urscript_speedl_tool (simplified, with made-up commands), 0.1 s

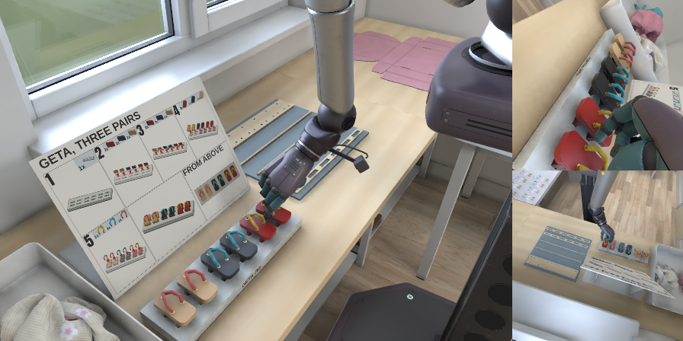R 43 636 695, -30 93 22, -60 -1 -80, 27, tips 15 18 125, 15 76 126, 6 44 71, -10 41 62, -22 40 56. Base. Camera 703, 0 61 79, 100 0 0

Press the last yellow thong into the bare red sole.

speedl(in_tool([-0.004, 0.002, -0.010, 0.00, 0.00, 0.00]), a=5)
rq_move(186)
set_thumb([0.000, 0.000, 0.000])
set_index([0.000, 0.000, 0.000])
set_middle([0.000, 0.000, 0.000])
set_ring([0.000, 0.000, 0.000])
set_little([0.001, -0.003, 0.014])
set_base([0.000, 0.000, 0.00])
